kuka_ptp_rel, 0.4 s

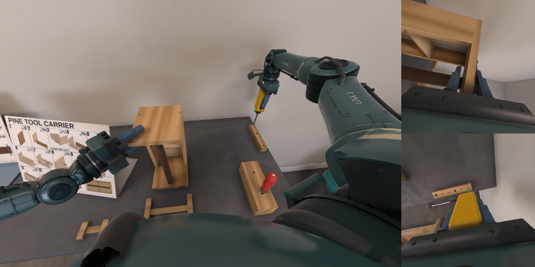R joints 93 50 -112 29 -72 82 -92, 531 -587 195, -1 -1 -100, 94 -34 0, 42. L joints 82 48 -110 118 95 22 -111, 451 -6 291, 41 -91 0, 0 0 100, 32. Torso joints 482. Base. Head -26 45. Camera 103 -36 592, 64 -31 -70, -44 -90 0

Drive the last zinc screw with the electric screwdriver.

R: PTP_REL {A1 -0.45, A2 -0.24, A3 0.11, A4 -0.37, A5 0.13, A6 -0.25, A7 -0.12}
R: GRIP(31.8)
